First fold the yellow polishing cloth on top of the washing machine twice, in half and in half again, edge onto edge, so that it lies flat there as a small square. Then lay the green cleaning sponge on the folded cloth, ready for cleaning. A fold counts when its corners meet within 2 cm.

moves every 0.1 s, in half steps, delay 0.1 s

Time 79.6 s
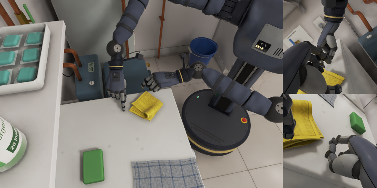C557 R477680362500599486502486401000t533578595i529610622m505540564r490538559l478538555e511599452 L507671372443581490580558514032t515486625i515421625m506457574r490460566l479461560e620648332

R500498500
hold
hold
hold
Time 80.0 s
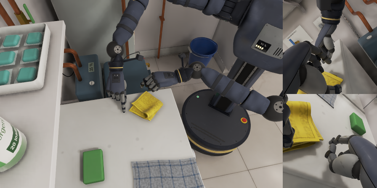C557 R477680362500599486502486401000t533578595i529610622m505540564r490538559l478538555e511599452 L507671372442581490580558514032t515486625i515421625m506457574r490460566l479461560e620648332

R511504488 L496504500498500500500
R519508479502500500500 L490510500
R521506487 L486510497
R516504499 L488504495
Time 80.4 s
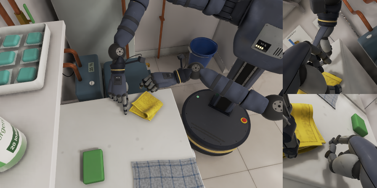C557 R480681359500599487502487401000t533578595i529610622m505540564r490538559l478538555e510598450 L505673372443581489580558514032t515486625i515421625m506457574r490460566l479461560e619649334

R512502509 L492500496
R511502512
R511500514
R511498512
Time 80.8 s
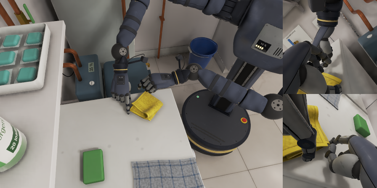C557 R482681361500599486502486401000t533578595i529610622m505540564r490538559l478538555e511598453 L504673371443581490580558514032t515486625i515421625m506457574r490460566l479461560e619648334

R509500512 L502500500
R508500510
R506500506
hold
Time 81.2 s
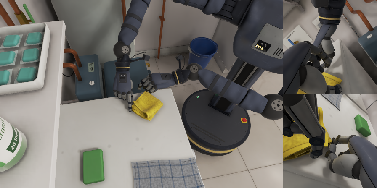C557 R484681363500599486502486401000t533578595i529610622m505540564r490538559l478538555e512598455 L504673371442581490580558514032t515486625i515421625m506457574r490460566l479461560e619648334

hold
hold
R492498492 L506488498500500502500e500492492
R485498483 L512474495500498502500e503486482
R479496481 L521468475502492498500
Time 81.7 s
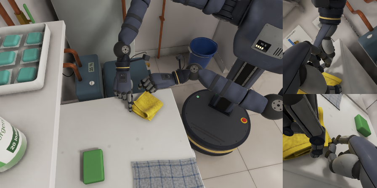C557 R483681362500599486502486401000t533578595i529610622m505540564r490538559l478538555e511598453 L505671371442581489579559514032t515486625i515421625m506457574r490460566l479461560e619647332

R475494487 L528468453502486492500
R472490509 L527478435502480490500
R475488531 L521494433502478490500
R484490541 L510510444502478490500
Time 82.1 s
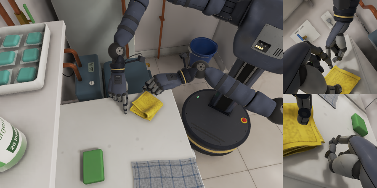C557 R477680362500599487502487401000t533578595i529610622m505540564r490538559l478538555e511600453 L511666360448584484580555525032t515486625i515421625m506457574r490460566l479461560e623645326

R496494540 L504518462502482492500e496496502
R503496532 L501522478502488496500
R507498526 L500518490500496498500
R509498520 L504512490
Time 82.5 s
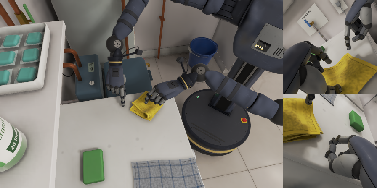C557 R476678370500599486502486401000t533578595i529610622m505540564r490538559l478538555e513601461 L512670352454586480579550534032t515486625i515421625m506457574r490460566l479461560e623645326

R511500516 L509506482
R509500512 L516502465
R512500511498500500500 L520502451
R512500507496500500500 L522502443
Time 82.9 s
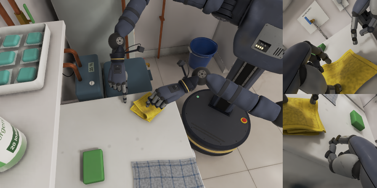C557 R478678373500599486502486401000t533578595i529610622m505540564r490538559l478538555e514602465 L514671347454587480580550534031t515485624i515421625m506457574r490460566l479461560e627646322

R514504505494500500500 L520500447t499502500e530494465
R514506505490500500500 L516500459e523486469
R516508505488500499500 L511500472e515484477
R518508505488500499500 L507490486t499503500e505478484
